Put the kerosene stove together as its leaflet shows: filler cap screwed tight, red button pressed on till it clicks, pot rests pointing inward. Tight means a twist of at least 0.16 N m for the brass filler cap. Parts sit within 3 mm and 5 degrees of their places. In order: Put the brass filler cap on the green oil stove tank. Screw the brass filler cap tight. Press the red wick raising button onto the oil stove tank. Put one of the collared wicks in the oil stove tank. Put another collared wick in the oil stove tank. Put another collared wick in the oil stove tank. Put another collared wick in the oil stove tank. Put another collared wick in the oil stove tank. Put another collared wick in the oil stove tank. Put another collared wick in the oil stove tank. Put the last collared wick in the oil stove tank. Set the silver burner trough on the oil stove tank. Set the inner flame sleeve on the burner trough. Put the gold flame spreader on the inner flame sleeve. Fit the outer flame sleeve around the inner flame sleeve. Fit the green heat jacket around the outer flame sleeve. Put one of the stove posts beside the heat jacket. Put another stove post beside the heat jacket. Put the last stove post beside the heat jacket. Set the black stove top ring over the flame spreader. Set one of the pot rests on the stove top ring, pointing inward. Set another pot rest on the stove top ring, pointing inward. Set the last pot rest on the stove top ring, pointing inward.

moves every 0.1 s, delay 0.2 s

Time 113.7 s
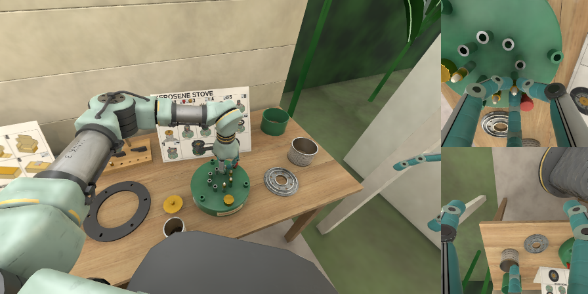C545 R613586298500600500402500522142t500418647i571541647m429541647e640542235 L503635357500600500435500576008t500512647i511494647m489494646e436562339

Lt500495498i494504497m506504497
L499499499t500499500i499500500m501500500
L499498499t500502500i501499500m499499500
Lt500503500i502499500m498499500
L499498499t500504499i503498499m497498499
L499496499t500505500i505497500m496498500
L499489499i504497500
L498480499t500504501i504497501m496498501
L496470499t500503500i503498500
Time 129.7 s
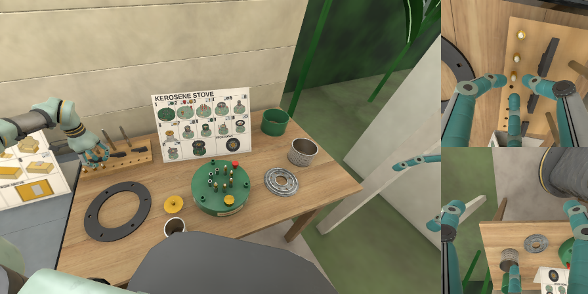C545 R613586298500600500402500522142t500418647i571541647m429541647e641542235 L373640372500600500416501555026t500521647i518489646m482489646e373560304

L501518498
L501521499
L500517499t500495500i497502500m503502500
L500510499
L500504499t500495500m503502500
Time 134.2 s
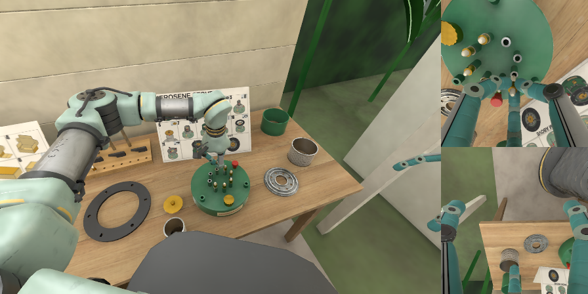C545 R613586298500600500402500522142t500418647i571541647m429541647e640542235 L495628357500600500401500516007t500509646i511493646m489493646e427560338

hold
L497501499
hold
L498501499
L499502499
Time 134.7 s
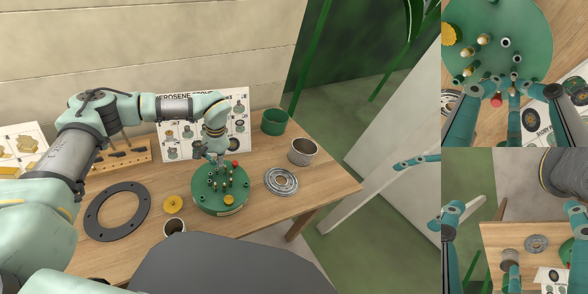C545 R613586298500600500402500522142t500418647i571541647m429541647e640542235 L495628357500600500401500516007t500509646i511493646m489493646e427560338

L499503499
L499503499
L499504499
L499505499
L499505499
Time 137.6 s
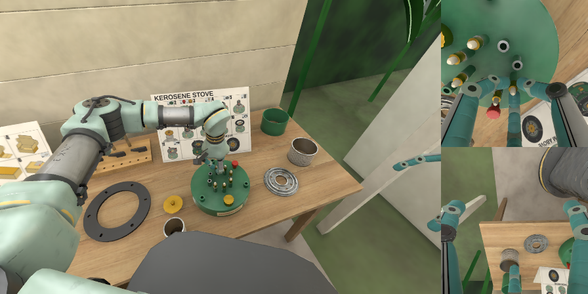C545 R613586298500600500402500522142t500418647i571541647m429541647e640542235 L495635357500600500401500516016t500514646i515491646m485491646e427564337

L497472500
L493467500t500503500i502499500m498499500
L480471500500501500500i502499501
L465480501499502500500t500502501
L448492503499503500500
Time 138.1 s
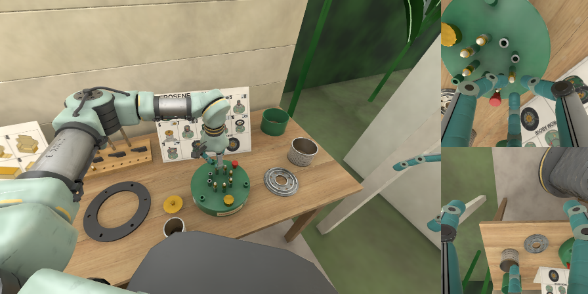C545 R613586298500600500402500522142t500418647i571541647m429541647e640542235 L492624358500600501401500516024t500520646i517490646m482490646e424558337

L435500504500504500500
L428504504500504500500
L425505504500505500500
L426505504500505500500
L426506504500505500500
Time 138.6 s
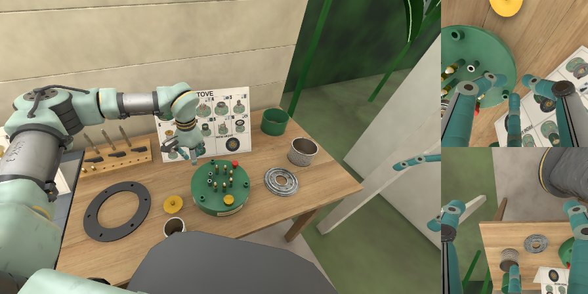C545 R613586298500600500402500522142t500418647i571541647m429541647e641542235 L467624360500600500402500522026t500521647i518489647m482489646e403556330

L426506504500504500500
L425506504500504501500
L425506504500504501500
L426505504500504500500
L426505504500505500500
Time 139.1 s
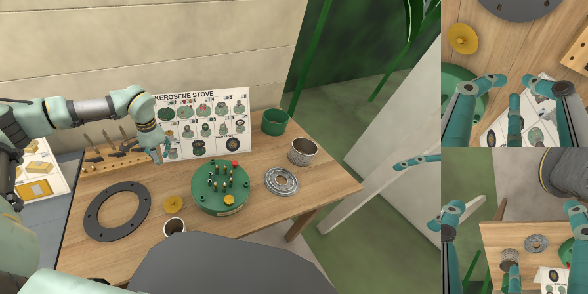C545 R613586298500600500402500522142t500418647i571541647m429541647e641542235 L435627363500600500404500528026t500521647i518489647m482489646e383556316

L426506504500505500500
L426506504500505501500e481497478
L426505505500504500500
L426504505500504500500
L426505505501504500500
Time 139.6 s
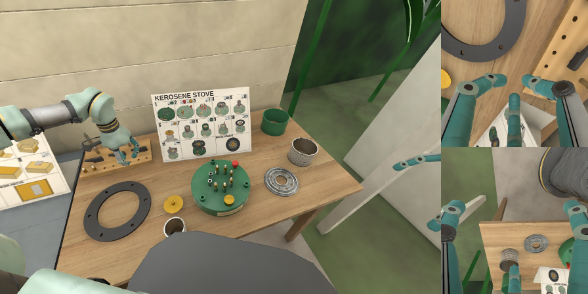C545 R613586298500600500402500522142t500418647i571541647m429541647e641542235 L404630366500600500406500535026t500521647i518489647m482489646e372555304

L427506504501505501500
L429506504501505501500
L439510503500504501500
L451514502500503501500
L470517501
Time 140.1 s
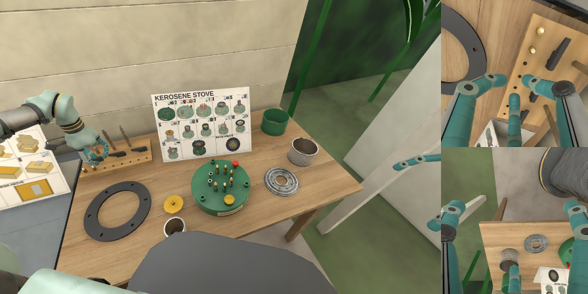C545 R613586298500600500402500522142t500418647i571541647m429541647e641542235 L373633369501600500409501541026t500521647i518489647m482489646e370557300

L484516500
L494511499
hold
hold
hold
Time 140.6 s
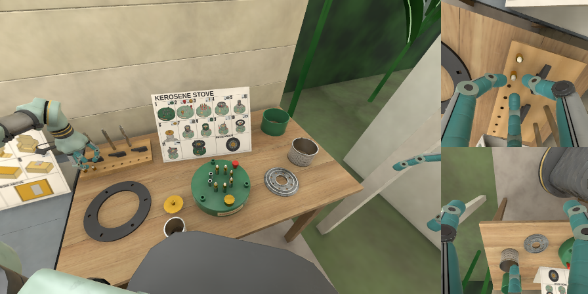C545 R613586298500600500402500522142t500418647i571541647m429541647e641542235 L365639369500600500409500542026t500521647i518489647m482489646e371560302

hold
hold
L502498499
L503498499
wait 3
L500507499
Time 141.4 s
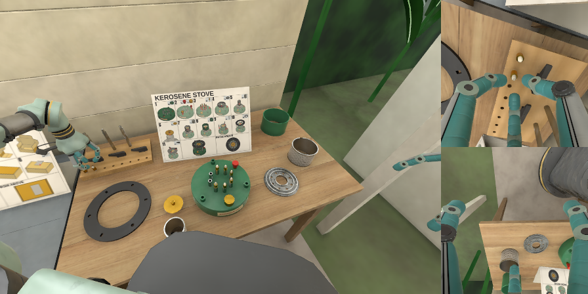C545 R613586298500600500402500522142t500418647i571541647m429541647e641542235 L365639369500600500409500542026t500521647i518489647m482489646e371560302

L500516498
L501522498
L501521498t500495500i496502500m503502500
L501514499t500494500i495503500m504502500
L500507499t500494500
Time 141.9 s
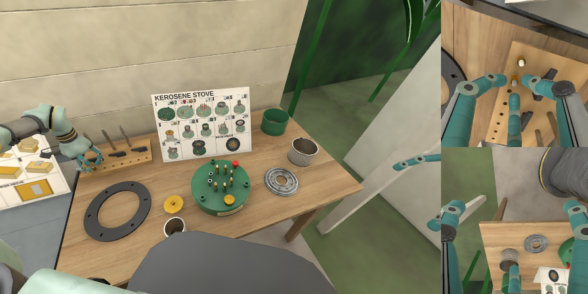C545 R613586298500600500402500522142t500418647i571541647m429541647e641542235 L366646369500600500409500542025t500520647i518490647m482490646e372562303

L500503499t500494499i495503499m504502500
Lt500494499i495503499m504502500
L501500499t500495500i495503500m504503500
L501500499t500500501i498501500m504503500
Lt500498499i497502498m503502498
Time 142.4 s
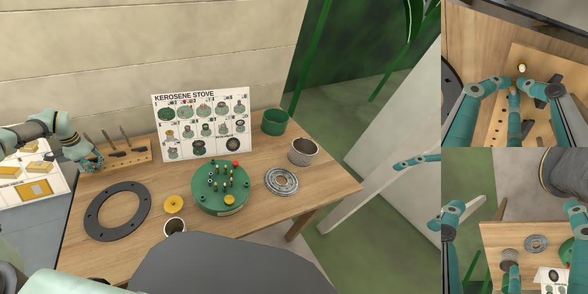C545 R613586298500600500402500522142t500418647i571541647m429541647e641542235 L365648369500600500409500542010t500511647i511493647m487493647e373564304

Lt500493496i492505495m508504495
L500492499t500489493i487507491m512507492
L501482499t500491495i489506493m510506494
L505469498500501500500
L513461496500502500500
L529460493500503499500
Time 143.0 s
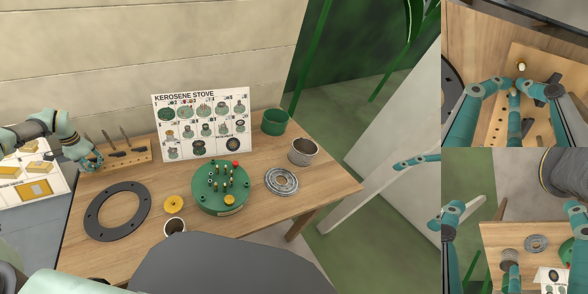C545 R613586298500600500402500522142t500418647i571541647m429541647e641542235 L366645369500600500409500543007t500510646i510494646m489494646e372562302

L545463490500504499500
L556471488500505500500t500493497i492505496m508504496
L562478487500506500500t500492496i491506495m509505495e499489500
L565485486500506500500t500491495i489507494m511506494
L566488486500506500500t500493496i492505495m508504496
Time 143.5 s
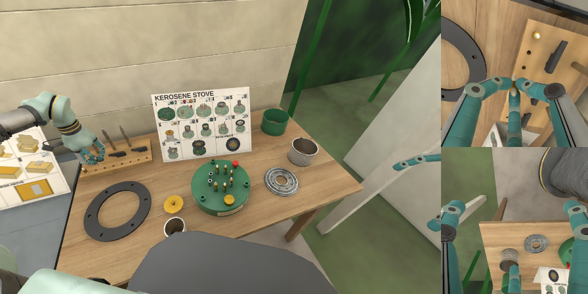C545 R613586298500600500402500522142t500418647i571541647m429541647e641542235 L381631366500600500412500547008t500511646i510494646m489493646e368555298

L567491486500507499500
L566492487500507499500
L567493486499507499500
L567493486499506500500
L567493486499506500500e523497529
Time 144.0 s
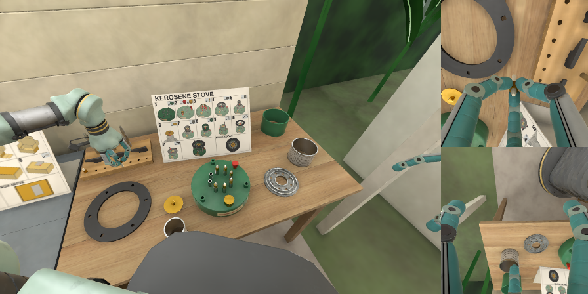C545 R613586298500600500402500522142t500418647i571541647m429541647e641542235 L409627360500600501417499556008t500511646i511494646m489493646e371555303

L566493487500506500500e525496531
L566493487500507499500
L566494486500507499500
L566492486500507499500
L566493486500506500500
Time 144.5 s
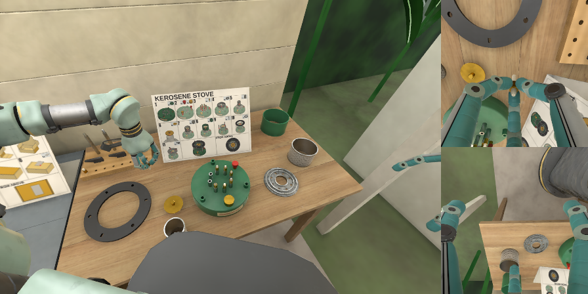C545 R613586298500600500402500522142t500418647i571541647m429541647e641542235 L438625354500600500423500563008t500511646i511494646m489493646e382553315

L566493486500506500500
L566494487500506500500
L565495487500507500500
L565498487500507499500i492505496m507505496
L560504487500506499500e554503524
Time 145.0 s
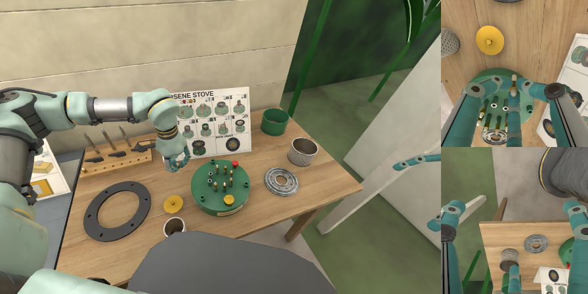C545 R613586298500600500402500522142t500418647i571541647m429541647e641542235 L466622349499600500429499570008t500511646i511494646m489493646e402553329

L551510489500505499500e547508518
L533514492
L517515495
L505512498
hold
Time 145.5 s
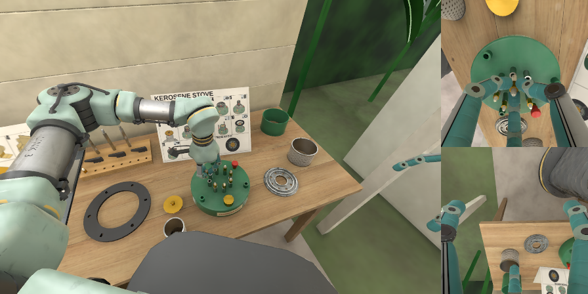C545 R613587298500600500403500522142t500418647i571541647m429541647e640542235 L488626344500600500435500576008t500511646i511494646m489493646e419557336

hold
hold
hold
hold
hold
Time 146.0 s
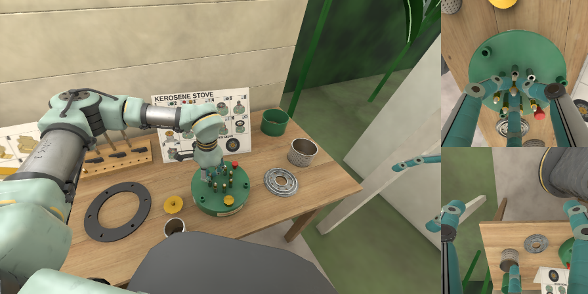C545 R613587298500600500402500522142t500418647i571541647m429541647e641542235 L489629344500600500435500576008t500511646i511494646m489493646e420559336

L497499499
hold
hold
hold
hold
hold
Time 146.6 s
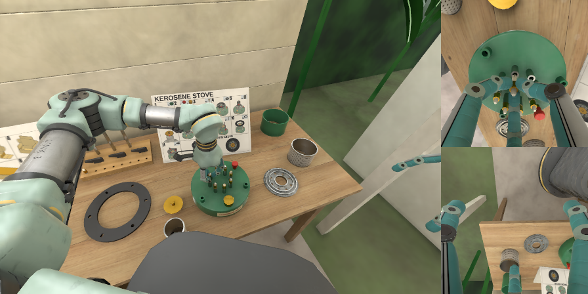C545 R613587298500600500402500522142t500418647i571541647m429541647e640542235 L489629344500600500435500576008t500511646i511494646m489493646e419559336

L498500500
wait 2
L499500499
L499501499
L499503499
L499504499
L499504499
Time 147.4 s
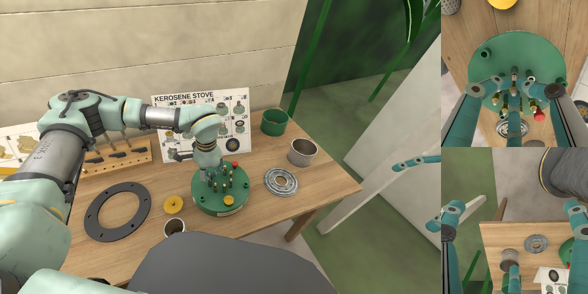C545 R613587298500600500402500522142t500418647i571541647m429541647e640542235 L489630344500600500435500576008t500511646i511494646m489493646e419559336

L499504500
L499505500
L499505499
L499506499
L499506499
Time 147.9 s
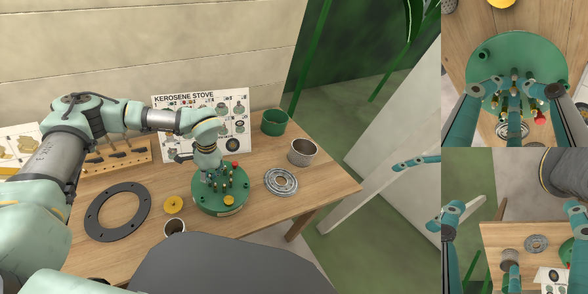C545 R613587298500600500402500522142t500418647i571541647m429541647e640542235 L489632344500600500435500576008t500511646i511494646m489493646e419561336

L499506499
L499505499t501493497m507506496
L498505499
L498505499
L498504499
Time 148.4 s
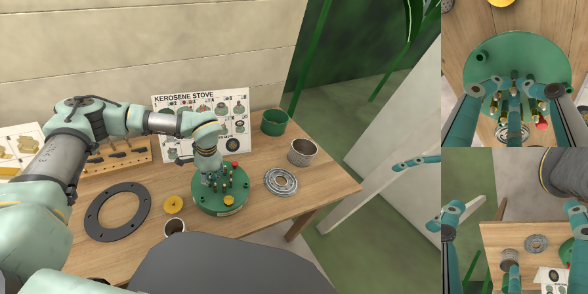C545 R613587298500600500402500522142t500418647i571541647m429541647e640542235 L489635344500600500435500576008t500511646i511494646m488494646e419563336

L499502500
hold
hold
L499500499t501491495i490507494m509506495
Lt501490495i489507494m510507494
Lt501492496i491506495m508506495
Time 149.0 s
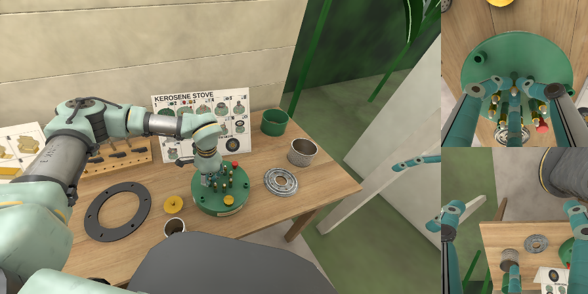C545 R613587298500600500402500522142t500418647i571541647m429541647e641542235 L489636344500600500435500576008t500511646i511494646m488494646e419564336

Lt500497499i497502499m503502499
L499499499t500501500i501499500m499500500
L499498499t500502500i502499500m498499500
Lt500503500i503498500m497498500
L499497499t500504500i504498500m496498500
L499496499t500506500i504498500m496498500
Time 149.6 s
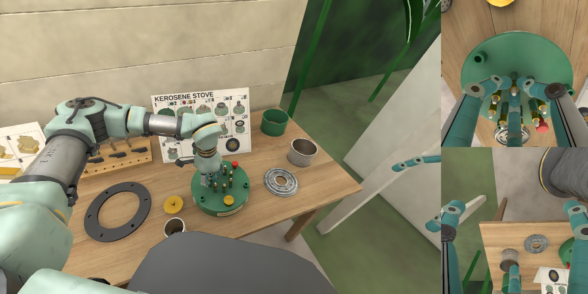C545 R613587298500600500402500522142t500418647i571541647m429541647e640542235 L489636344500600500435500576011t500513646i512494646m487493646e419564336

L499489499m498499500
L498481499i501499500
L497471500
L492466500t500502500i502498500m498499500
L479471502500499500500
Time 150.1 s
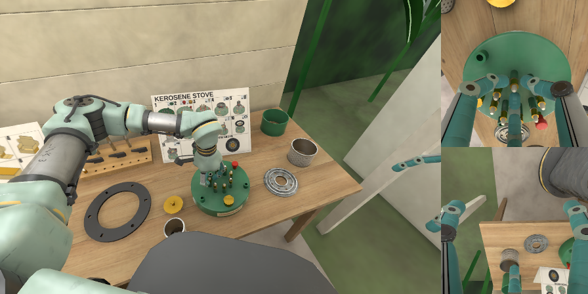C545 R613587298500600500402500522142t500418647i571541647m429541647e640542235 L488632344500600500435500576021t500519646i516491646m483491646e419560336

L463481504500498500500
L446493507499497501500
L434500509499496500500
L427504510500496500500
L425505510500495500500
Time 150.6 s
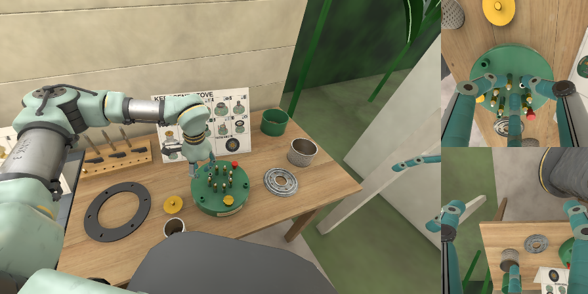C545 R613587298500600500402500522142t500418647i571541647m429541647e640542235 L475624346500600500433500574025t500521646i518490646m482490646e404555330

L425505510500495500500
L425505510500495500500
L425505510500496500500
L425506510500496501500
L425506510500496501500
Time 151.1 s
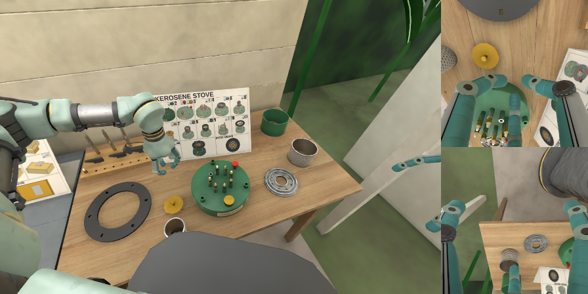C545 R613587298500600500402500522142t500418647i571541647m429541647e641542235 L444626352501600500428501569025t500521646i518490646m482490646e382555315

L425506510500495501500
L425505510500495500500
L426505510501495500500
L426505510501496500500
L426505510501496501500
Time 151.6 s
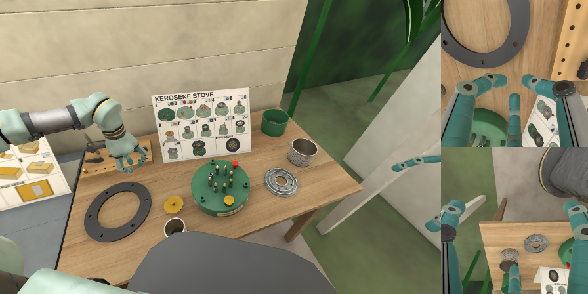C545 R613587298500600500402500522142t500418647i571541647m429541647e641542235 L412629357500600499423501564025t500521646i518490646m482490646e370556301

L425505510500495501500
L426505510500495501500
L426505510500495501500e500499502
L428505510501496501500
L437508509501496501500
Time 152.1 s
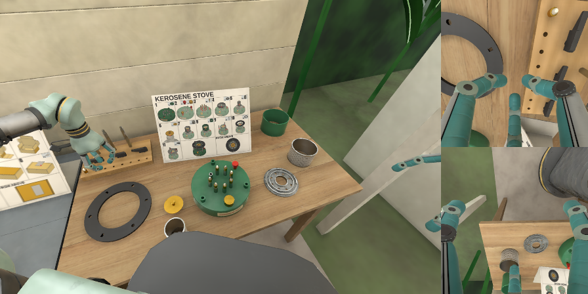C545 R613587298500600500402500522142t500418647i571541647m429541647e641542235 L380632363500600499419501559025t500521646i518490646m482490646e367556296

L449512507
L468516504
L484517501
L494512499
L499505499501499500500
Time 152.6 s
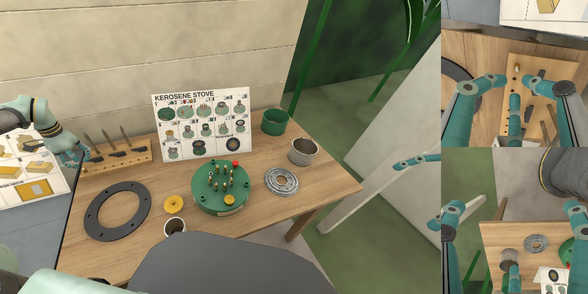C545 R613586298500600500402500522142t500418647i571541647m429541647e641542235 L358637367500600499417500555025t500521646i518490646m482490646e370558300

hold
hold
hold
hold
hold
